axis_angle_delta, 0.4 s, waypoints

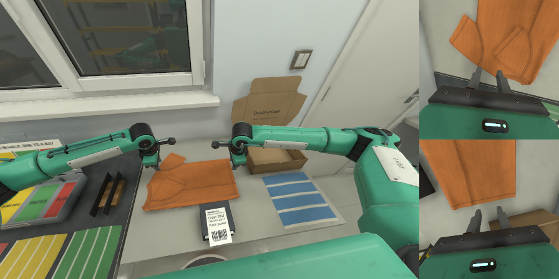R 516 -181 117, 15 -1 -99, 99 -1 15, 36. L 561 164 119, 15 0 -99, -99 1 -15, 35. Base. Camera 137 -12 647, 72 -11 -69, -15 -99 0

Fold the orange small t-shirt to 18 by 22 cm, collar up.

right position: 9.4 -0.1 -4.0; rotation: 0.02 1.00 0.01 8.7
left position: 12.6 -2.9 -4.1; rotation: 0.01 1.00 -0.01 8.5
